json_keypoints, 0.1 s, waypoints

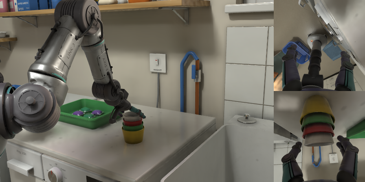R 338 -420 92, 57 -48 -67, 64 77 0, 71, tips 0 -42 96, 8 40 97, -8 40 97. L 325 -19 169, 0 0 -100, 0 -100 0, 83, tips 0 50 96, 8 -49 97, -8 -49 97. Camera -573 -296 400, 96 -15 -24, -16 -99 -4
{"right": {"points": [269.3, -362.5, 172.0, 308.7, -454.5, 91.7, 367.1, -384.7, 91.9], "thumb": [0.0, -42.0, 96.2], "index": [7.6, 40.4, 96.9], "middle": [-7.6, 40.1, 97.2]}, "left": {"points": [325.2, -18.9, 289.4, 325.2, -70.5, 169.4, 325.2, 32.7, 169.4], "thumb": [0.0, 50.0, 96.0], "index": [7.6, -49.3, 96.7], "middle": [-7.6, -49.3, 96.7]}}

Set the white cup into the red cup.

{"right": {"points": [268.7, -361.6, 194.4, 307.7, -454.2, 114.1, 366.9, -383.3, 114.3], "thumb": [0.0, -42.4, 96.1], "index": [7.6, 41.4, 96.8], "middle": [-7.6, 41.1, 97.1]}, "left": {"points": [325.7, -18.5, 290.0, 325.7, -70.2, 170.0, 325.7, 33.0, 170.0]}}
